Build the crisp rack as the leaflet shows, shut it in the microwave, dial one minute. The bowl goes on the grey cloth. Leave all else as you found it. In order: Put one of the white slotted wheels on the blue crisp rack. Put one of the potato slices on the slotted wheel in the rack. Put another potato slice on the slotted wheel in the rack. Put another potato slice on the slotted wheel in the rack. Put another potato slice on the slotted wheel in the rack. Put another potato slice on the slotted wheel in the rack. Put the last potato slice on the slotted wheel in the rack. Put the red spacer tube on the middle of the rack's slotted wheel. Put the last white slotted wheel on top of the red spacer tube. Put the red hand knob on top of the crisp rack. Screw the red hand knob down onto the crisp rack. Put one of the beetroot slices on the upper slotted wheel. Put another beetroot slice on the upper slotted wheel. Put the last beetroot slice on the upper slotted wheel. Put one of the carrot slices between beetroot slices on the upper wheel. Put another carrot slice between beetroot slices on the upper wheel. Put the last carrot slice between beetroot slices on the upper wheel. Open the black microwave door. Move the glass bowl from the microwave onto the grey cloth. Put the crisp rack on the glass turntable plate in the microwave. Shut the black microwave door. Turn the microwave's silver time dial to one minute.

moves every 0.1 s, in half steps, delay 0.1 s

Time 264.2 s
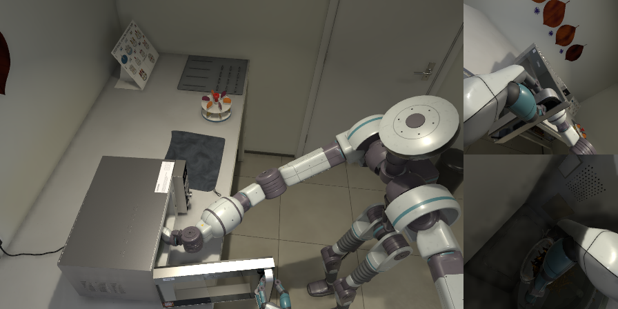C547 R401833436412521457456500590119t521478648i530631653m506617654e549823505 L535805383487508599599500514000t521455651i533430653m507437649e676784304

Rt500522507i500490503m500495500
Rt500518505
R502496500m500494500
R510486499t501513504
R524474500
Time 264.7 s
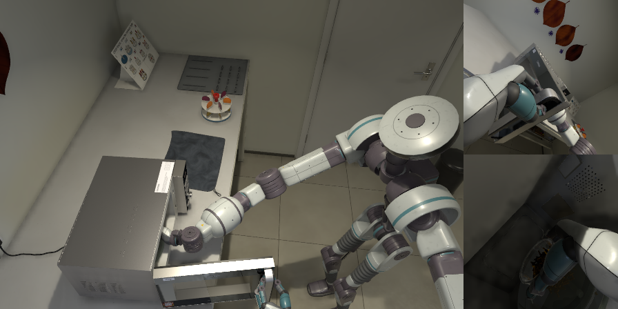C547 R401832436412521458457500590116t520485651i530628654m506615655e549824505 L535805383487508599599500513000t521455651i533430653m507437649e676784304

R556476501
R588488504e522558566
R610500504e531566571 Lt499485495i498512496m501509494
R614496505e534562565
R614496503t503515504i499494502m500497500e535558557 Li499510496
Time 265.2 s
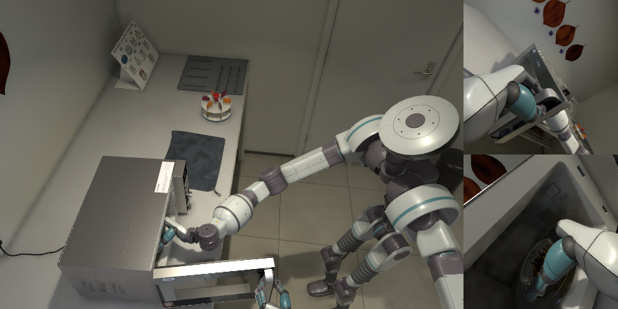C547 R420829437412521458457500590117t520483651i530628654m506615655e553834517 L535805383487508599599500513000t521455651i533430653m508438649e676784304

R614500503e535554552 Lt498485495i498513495m498508495
R616498509e537548552
R615498515t502512503i500493502m500496500e539544552 L502500498498498502500
R612500525e539542554
R611502533e541540556 L502502500
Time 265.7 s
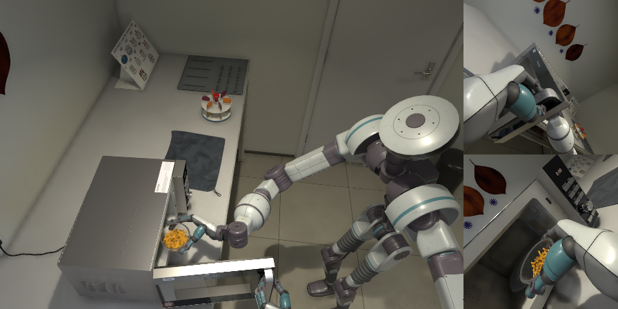C547 R453829441412521457456500590114t521486652i529627654m505615655e564850534 L535805383487508599599499513000t520455651i533430653m508438649e676784304

R607500542e542538562
R602502552e542532568
R588506569500502500500t500511503e543526576
R573506583e544518585
R555506598500506502500e542510588
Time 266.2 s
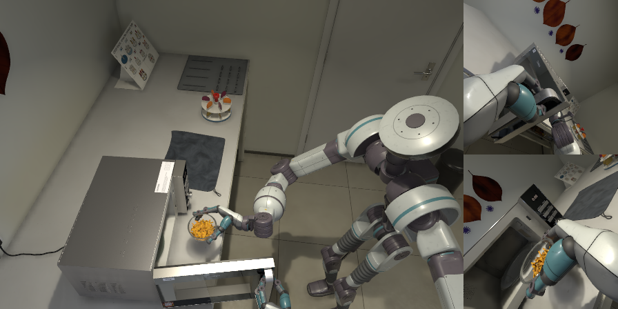C547 R477829457412521458457500590115t521485651i529627654m505614655e575857553 L535805383487508599599499513000t520455651i533430653m508438648e676784304

R540508604500508502500e542504590
R526508609500508500500e540496592
R518510612500508500500e541490594
R513510616500508500500e543484596
R513510616500508500500
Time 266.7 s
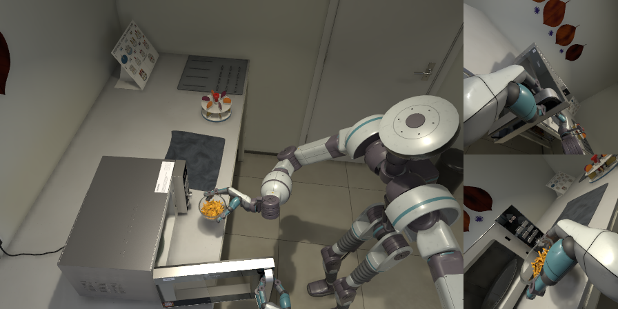C547 R484832485409521463463500593115t520485651i529627655m505614655e586856578 L535805383487508599599499513000t520455651i533430653m508438648e676784304

R511508614500508500500e565500576
R508512611500508500500e568500571
R500514610500508500500e568500563
R490510612500508502500e565502552
R478514608500508500500e567514532
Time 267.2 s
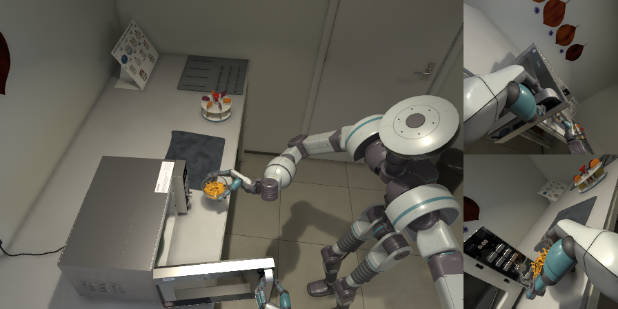C547 R484835514407521469468500595115t520485651i529627655m505614655e603855596 L535805383487508599599499513000t520455651i533430653m508438648e676784304

R468514607502510500500e554506529
R458512603502510502500e545510514
R452514600500508502500e533508511
R447516597500508500500e527518494
R441514597500508500500
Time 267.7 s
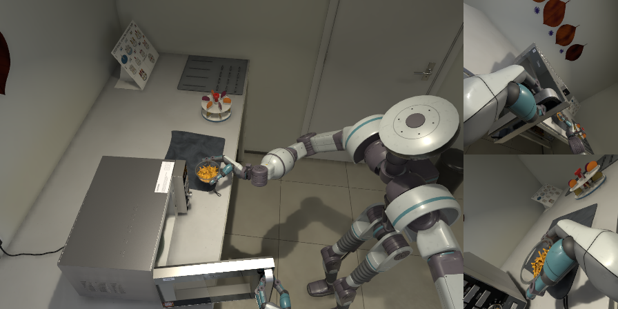C547 R473839542406521475474500597115t520485651i529627655m505614655e614857600 L535805383487508599599499513000t520455651i533430653m508438648e676784304

R437516593500508500500
R437516591500508500500e497510486
R446516581500508500500
R457518568500508500500
R472518546
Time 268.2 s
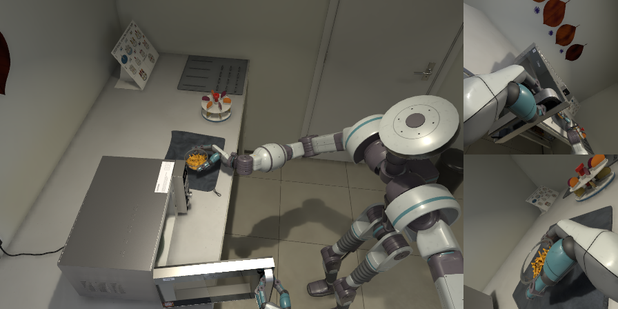C547 R458844564404521480480500598115t520485651i529627655m505614655e614858599 L535805383487508599599499513000t520455651i533430653m508438648e676784304

R484526525
R493528507
R498524502e508520479
R500514498e506518480
R502504498e503510490
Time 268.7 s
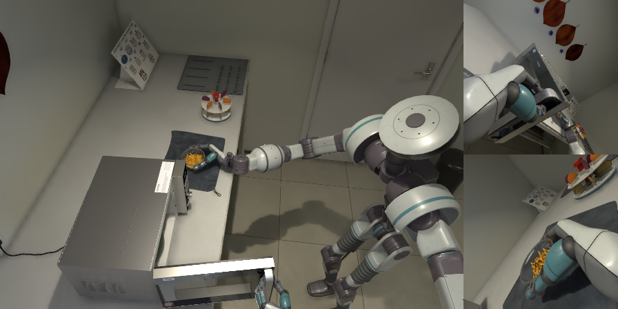C547 R456850568404521481481500598115t521485651i529627655m505614655e615861596 L535805383487508599599499513000t520455651i533430653m508438648e676784304

Re500502498
hold
hold
hold
hold
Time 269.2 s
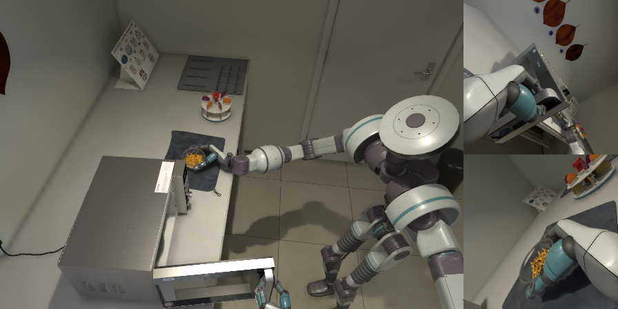C547 R456850568404521481481500598115t521485651i530627655m505614655e615861595 L535805383487508599599499513000t520455651i533430653m508438648e676784304

hold
R502502500t500509503i500495501m500497500
R504502500t500503501i500499500m500499500
R506502501t500501500i499500500m500501500
R506500501t500502500i500501500
R508498501t500500499m500502500
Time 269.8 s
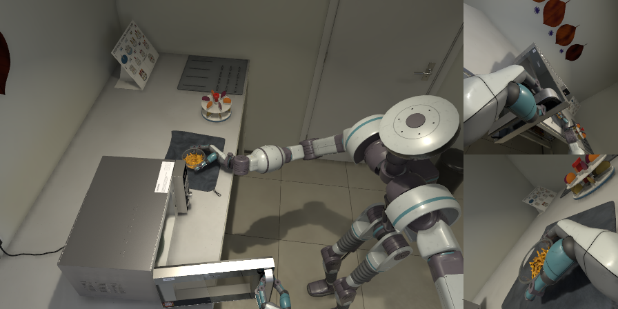C547 R457850568404521481481500598116t522484651i529626655m505615655e616861596 L535805383487508599599499513000t520455651i533430653m508438648e676784304

R512494503i500503499
R530492505t500496498i500505498m500503500
R551486511t500493496i500509496m500509500e548520499
R572476523500502502500t499490495i500515493m500515499e568518508
R583464534500506502500t500493496i500514493m500516497e570502525
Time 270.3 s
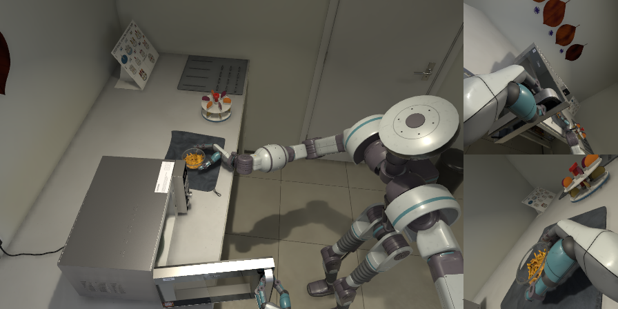C547 R465849569404521481481500598119t522479648i530629654m505621655e625864597 L535805383487508599599499513000t520455651i533430653m508438648e676784304

R574444549500516504500t500497498i500510495m500514495e548492527
R559436560500526504500t500501500e523498510
R544434564500530504500t502502501e506500501 Lt500486495
R535434559502528504500t502503502e496500500
R526448547502522504500t500503502
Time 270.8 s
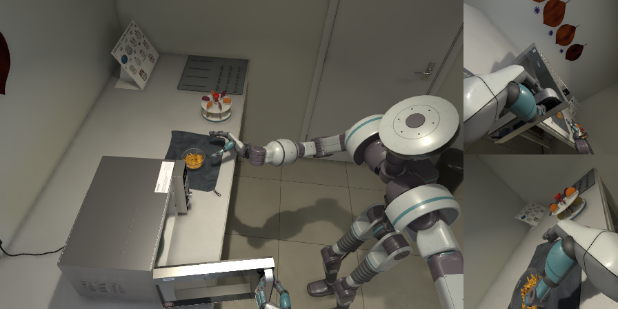C547 R481834584402518498498500600119t522476646i529636651m505638650e632862601 L535805383487508599599499513000t520455651i533431653m508438648e676784304

R517468532500514502500
R508480517500508502500
hold
R502498500500502500500
hold
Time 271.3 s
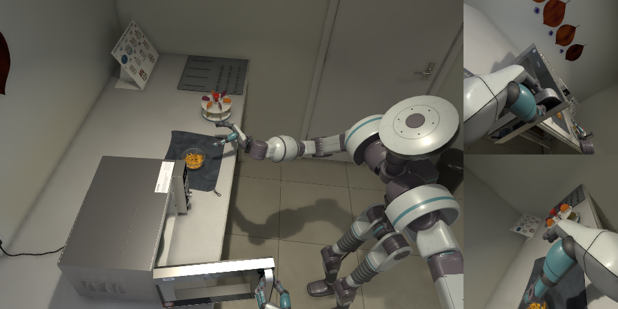C547 R484828590402517507507500600119t522478647i529636651m505638650e631863601 L535805383487508599599499513000t520455651i533431653m508438648e676784304

Rt505505503i501496502m501501501
R500500500t506509504i501499500m501507498
Rt506504502i501493503
Rt504508503i501493503m500507498
Rt502506502i501494502m500507497
